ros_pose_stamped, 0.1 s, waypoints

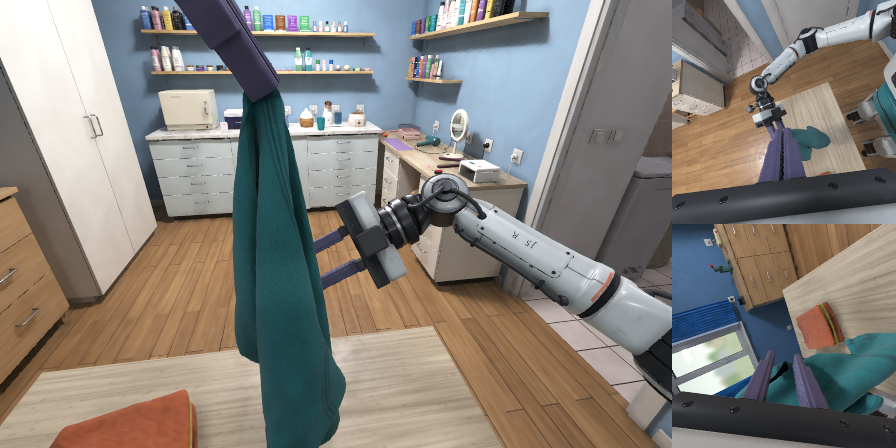R 527 14 1120, -5 90 -43, -44 -40 -80, 33. L 436 11 1392, 18 -50 -85, -96 10 -26, 2. Base. Head -8 27. Camera 161 -13 1399, 88 -12 -45, -14 -99 0
right_pose: {position: {x: 0.5274, y: 0.0138, z: 1.1199}, orientation: {x: -0.826, y: 0.176, z: 0.143, w: 0.517}}
right_gripper: {position: 0.0327}
left_pose: {position: {x: 0.4355, y: 0.0109, z: 1.3917}, orientation: {x: 0.620, y: -0.734, z: 0.260, w: 0.095}}
left_gripper: {position: 0.0022}
base: {forward: 0.0000, left: 0.0000, turn_left: 0.000}
head: {pan: -0.138, tilt: 0.471}

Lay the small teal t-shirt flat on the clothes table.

right_pose: {position: {x: 0.5245, y: 0.0300, z: 1.1128}, orientation: {x: -0.826, y: 0.174, z: 0.143, w: 0.516}}
right_gripper: {position: 0.0357}
left_pose: {position: {x: 0.4355, y: 0.0110, z: 1.3919}, orientation: {x: 0.619, y: -0.735, z: 0.261, w: 0.094}}
left_gripper: {position: 0.0042}
base: {forward: 0.0005, left: 0.0000, turn_left: 0.000}
head: {pan: -0.137, tilt: 0.478}
